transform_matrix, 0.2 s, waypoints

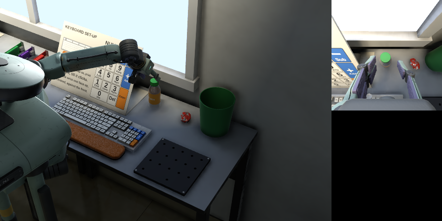R 832 112 988, 57 10 -82, 18 -98 0, 55. Base. Camera -333 -977 2169, 57 50 -65, 66 -75 1
matrix: 0.805 0.176 0.566 0.832 0.143 -0.984 0.102 0.112 0.575 -0.001 -0.818 0.988; gripper: 0.055
base: 0.000 0.000 0.000

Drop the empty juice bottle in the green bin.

matrix: 0.805 0.176 0.566 0.845 0.144 -0.984 0.102 0.118 0.575 -0.001 -0.818 0.969
